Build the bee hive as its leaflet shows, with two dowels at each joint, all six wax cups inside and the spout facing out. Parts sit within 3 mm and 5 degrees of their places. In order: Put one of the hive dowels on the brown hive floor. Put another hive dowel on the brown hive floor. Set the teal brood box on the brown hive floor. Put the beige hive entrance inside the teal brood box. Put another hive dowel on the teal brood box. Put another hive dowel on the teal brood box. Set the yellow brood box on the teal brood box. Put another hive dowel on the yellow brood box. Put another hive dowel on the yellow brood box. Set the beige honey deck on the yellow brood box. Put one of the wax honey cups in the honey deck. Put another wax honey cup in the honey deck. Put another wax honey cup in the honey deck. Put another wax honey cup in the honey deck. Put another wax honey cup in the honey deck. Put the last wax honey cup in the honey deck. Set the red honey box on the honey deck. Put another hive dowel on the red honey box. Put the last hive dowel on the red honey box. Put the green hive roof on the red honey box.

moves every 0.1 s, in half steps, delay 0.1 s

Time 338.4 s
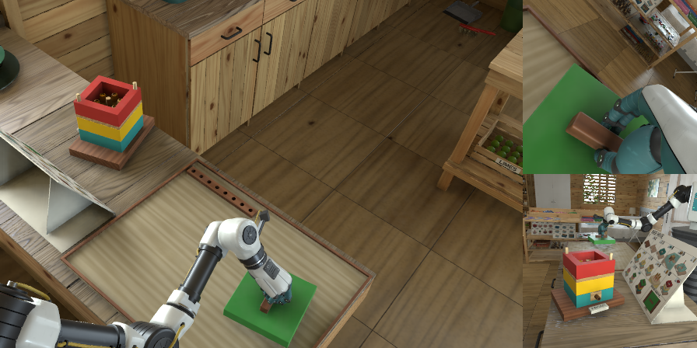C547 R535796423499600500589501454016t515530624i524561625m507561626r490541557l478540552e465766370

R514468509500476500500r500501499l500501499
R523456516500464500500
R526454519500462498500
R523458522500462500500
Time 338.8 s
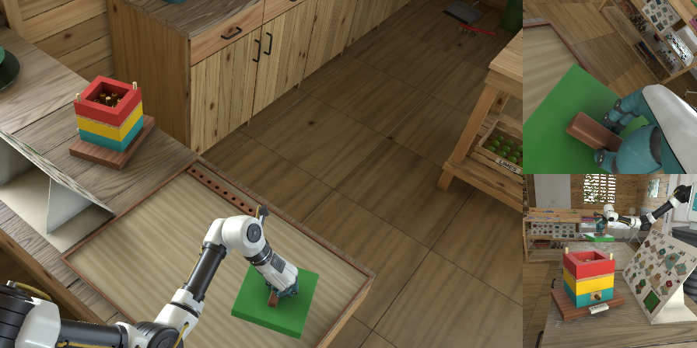C547 R538791425499600499596501471016t515530624i524561625m507561626r490542556l478542551e468764369

R517458523502460500500
R512458522502460500500
R510460520502460498500
R508464521502462498500
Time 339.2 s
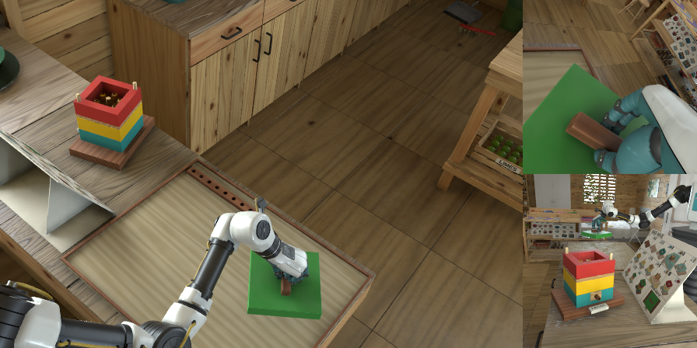C547 R543784430499600499600501499016t515530624i524561625m507561626r490542556l478542551e472760368

R507466523500462500500
R507466523500462500500
R504466520502460500500
R501466516502460500500
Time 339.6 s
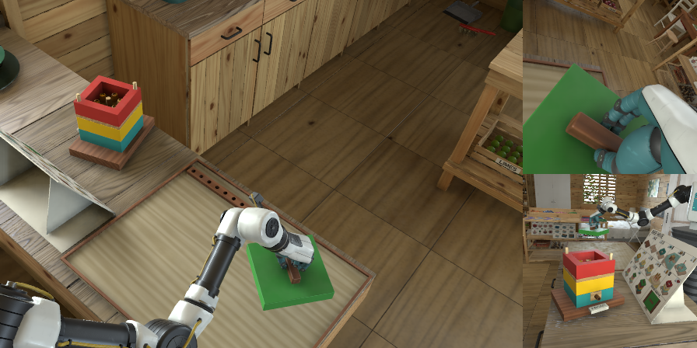C547 R545779435500600499596501527016t515530624i524561625m507561626r490542556l478542551e475757367

R499464515502460500500
R496464513500462500500
R494466513500462500500
R492468512502462500500
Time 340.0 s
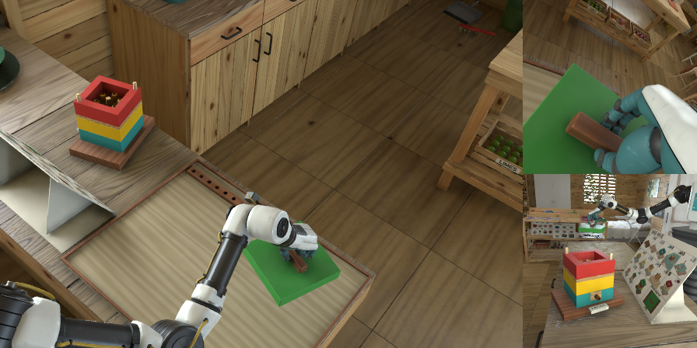C547 R545773438500600499585501553016t515530624i524561625m507561626r490542556l478542551e478752365

R492468510502460500500
R491466506500460500500
R489468504500460500500
R486470501502462500500
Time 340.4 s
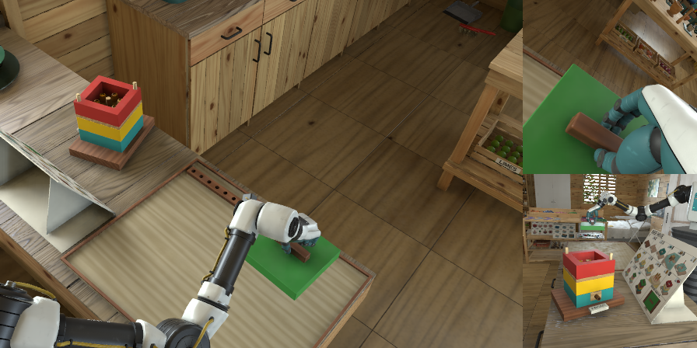C547 R544768440500600499566501575016t515530624i524561625m507561626r490542556l478542551e482747363

R484470499502462500500
R483468497500462500500
R485466495500462500500
R484468493500462500500t501522493i499489497m499487494r499501500
